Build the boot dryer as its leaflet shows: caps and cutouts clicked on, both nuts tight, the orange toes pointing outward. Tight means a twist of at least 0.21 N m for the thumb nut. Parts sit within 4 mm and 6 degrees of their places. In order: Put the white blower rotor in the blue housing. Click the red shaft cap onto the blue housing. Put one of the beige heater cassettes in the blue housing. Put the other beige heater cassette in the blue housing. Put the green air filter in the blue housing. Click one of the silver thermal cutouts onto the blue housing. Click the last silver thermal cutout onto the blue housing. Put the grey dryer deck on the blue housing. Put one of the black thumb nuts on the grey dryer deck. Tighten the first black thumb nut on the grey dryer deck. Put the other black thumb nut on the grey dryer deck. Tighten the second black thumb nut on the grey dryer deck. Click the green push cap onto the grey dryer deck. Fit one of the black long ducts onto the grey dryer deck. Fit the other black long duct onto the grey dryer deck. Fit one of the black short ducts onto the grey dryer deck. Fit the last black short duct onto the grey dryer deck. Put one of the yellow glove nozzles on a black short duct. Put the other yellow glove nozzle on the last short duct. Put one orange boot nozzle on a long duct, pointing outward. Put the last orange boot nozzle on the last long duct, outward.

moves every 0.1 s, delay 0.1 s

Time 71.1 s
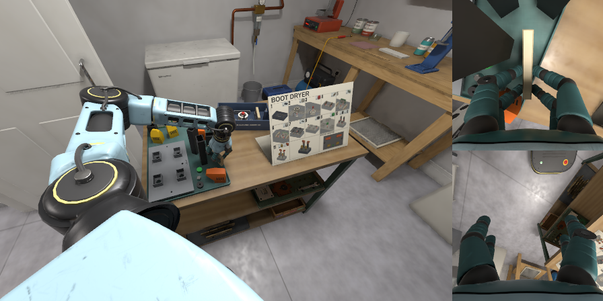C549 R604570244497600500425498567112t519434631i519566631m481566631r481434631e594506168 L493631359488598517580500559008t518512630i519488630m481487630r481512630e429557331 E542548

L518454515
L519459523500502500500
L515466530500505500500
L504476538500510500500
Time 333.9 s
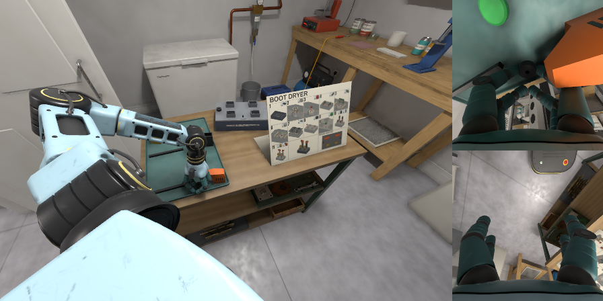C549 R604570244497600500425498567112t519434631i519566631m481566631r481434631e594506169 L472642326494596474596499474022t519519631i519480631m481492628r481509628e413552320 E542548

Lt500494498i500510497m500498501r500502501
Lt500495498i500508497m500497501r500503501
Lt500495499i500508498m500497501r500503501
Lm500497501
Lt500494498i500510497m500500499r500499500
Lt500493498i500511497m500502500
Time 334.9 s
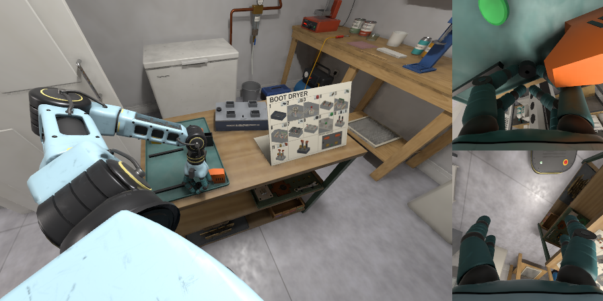C549 R604570244497600500425498567112t519434631i519566631m481566631r481434631e594506169 L472642326494596474596499474023t519519631i519480631m481490629r481510628e413552319 E542548

L500483497t500495499r500502501
L500481497
L499479497t500494498i500511496m500501499r500499499
L499477497t500493498i500511497r500498499
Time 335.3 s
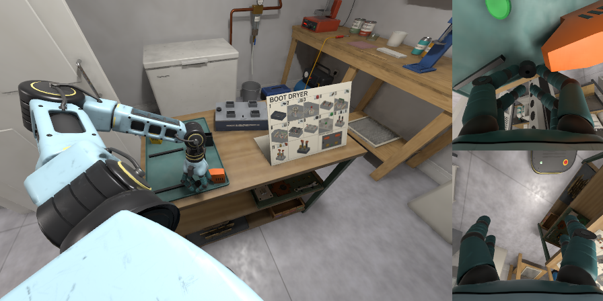C549 R604570244497600500425498567112t519434631i519566631m481566631r481434631e594506169 L472637325494597475596499474023t519519631i519480631m481490628r481512629e412548319 E542548

L499474497i500510497m500501500r500499499
L499472497
L499472497
L499480497
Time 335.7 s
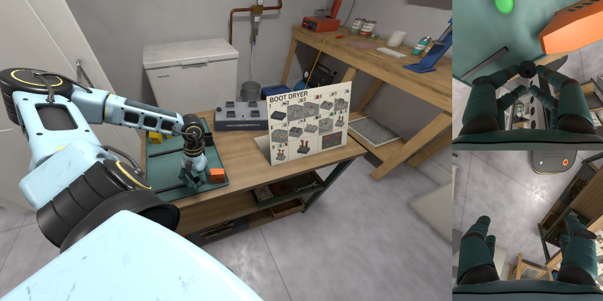C549 R604570244497600500425498567112t519434631i519566631m481566631r481434631e594506169 L472629325494597475596499474023t519519631i519480631m481491628r481510628e411542317 E542548

L499488498
hold
hold
Lt500494498m500499500
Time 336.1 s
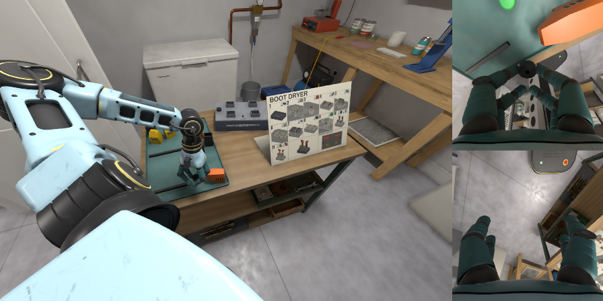C549 R604570244497600500425498567112t519434631i519566631m481566631r481434631e594506169 L472625324494597475596499474023t519519631i519480631m481491628r481510628e411538316 E542548

Li500509497
L500498499
L498491499500499500500i500510497
L496482499500497500500t500493498i500511497m500501500r500499500
L493469499500495500500i500512497m500502500r500498500
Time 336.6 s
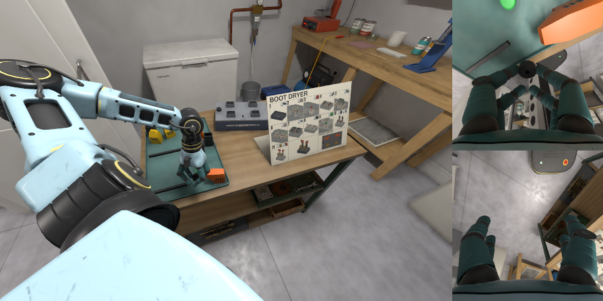C549 R604570244497600500425498567112t519434631i519566631m481566631r481434631e594506169 L472624324494596474597499474023t519519631i519480631m481490628r481510628e411538316 E542548

L491459500500492500500
L489456503500488500500r500499500
L486459506500484500500t500494498i500510497m500499500r500501500
L484466510499480500500t500495499i500508498m500497501r500503501
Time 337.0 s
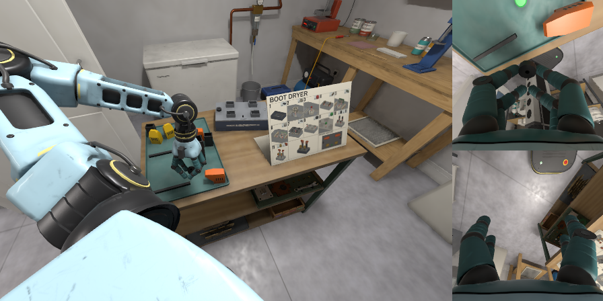C549 R604570244497600500425498567112t519434631i519566631m481566631r481434631e594506169 L469612325497597475599499483022t519519631i519480631m481492628r481509628e409528310 E542548

L482473512499477500500t500496499i500507498m500496501r500504501
L480477514499476500500r500504501
L480479515500475501500t500496499i500506498m500497501r500503501
L481481516500475501500i500507498m500499500r500501501
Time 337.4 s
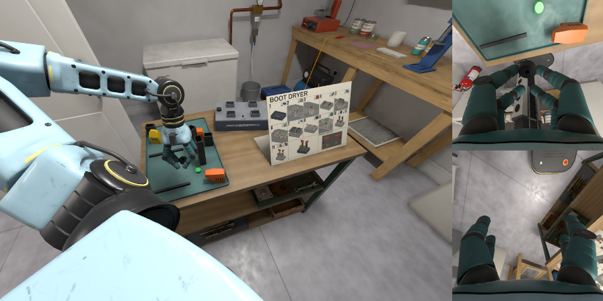C549 R604570244497600500425498567112t519434631i519566631m481566631r481434631e594506169 L464604329503596474600499507023t519519631i519480631m481488629r481512629e408521301 E542548

L482485516500474501500t500494498i500509497m500501499r500499500
L484489518500474500500i500510497m500503499r500497499
L485494519500474500500
L487496521500475500500
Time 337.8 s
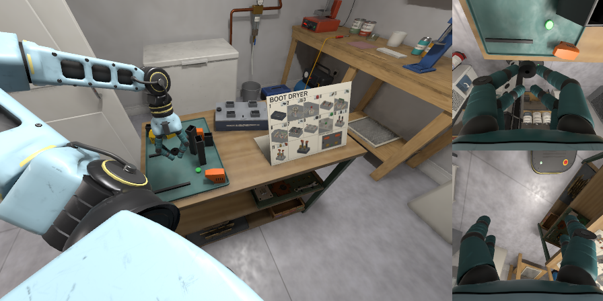C549 R604570244497600500425498567112t519434631i519566631m481566631r481434631e594506169 L459599335510596475594499534023t519519631i519480631m481489629r481512629e407517296 E542548

L487498522500475500500
L487498522500475500500
L487498522500474501500
L488498521501474501500
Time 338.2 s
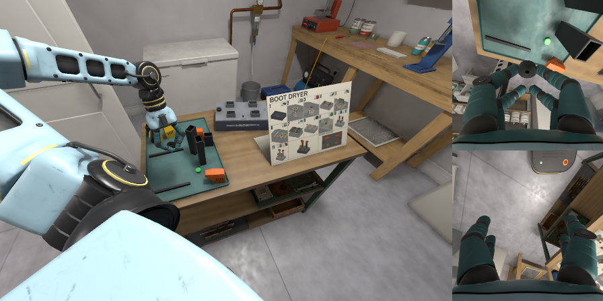C549 R604570244497600500425498567112t519434631i519566631m481566631r481434631e594506169 L455599342516596478581499559023t519519631i519480631m481490628r481510628e407516295 E542548

L488498521501474501500t500495499i500509497m500499500r500501500
L488499520501474500500
L488499521501474500500
L488499521500474500500m500499500
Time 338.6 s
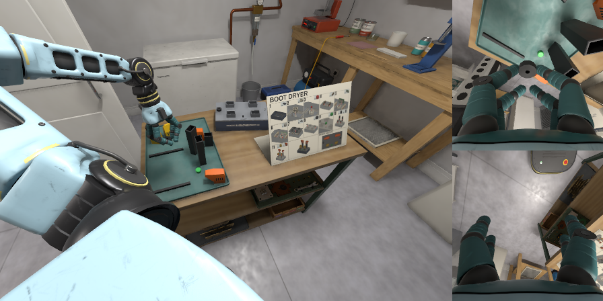C549 R604570244497600500425498567112t519434631i519566631m481566631r481434631e594506169 L452598349521596484561500579023t519519631i519480631m481490628r481511628e408516296 E542548

L487498521500475500500
L487498521500475500500
L487499521501475500500
L488499521501474500500
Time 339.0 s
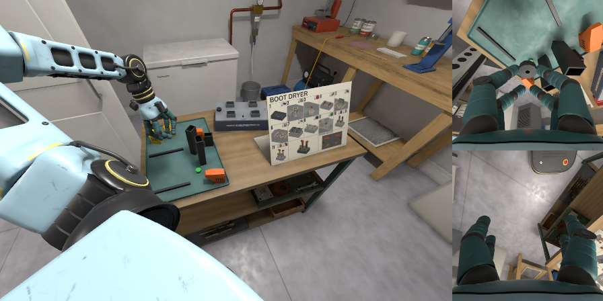C549 R604570244497600500425498567112t519434631i519566631m481566631r481434631e594506169 L448598356525596490537500593023t519519631i519480631m481489628r481511628e408515296 E542548

L488499520501475500500t500494498i500509497m500501500
L490498516500479501500r500499500
L493497512500485501500
L496497506500491500500
